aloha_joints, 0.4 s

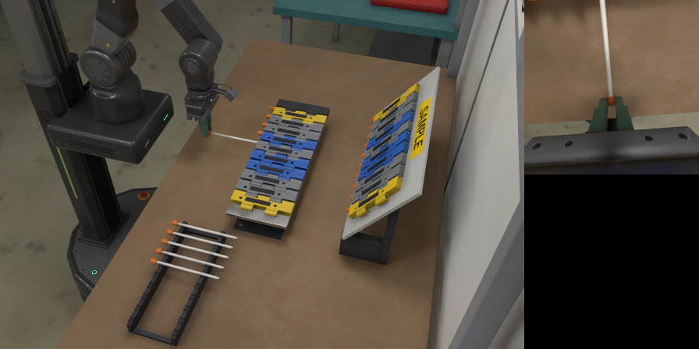R joints 1 24 119 0 37 -1, 368 -70 73, 1 0 -100, 0 -100 0, 12. Torso joints 480. Base. Camera 862 -1085 1009, -22 67 -70, 95 30 -1
[0.015, 0.419, 2.074, -0.001, 0.643, -0.012, 0.11, 0.480, 0.000, 0.000, 0.000]

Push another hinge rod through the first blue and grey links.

[0.014, 0.524, 1.885, -0.001, 0.725, -0.011, 0.00, 0.480, 0.000, 0.000, 0.000]
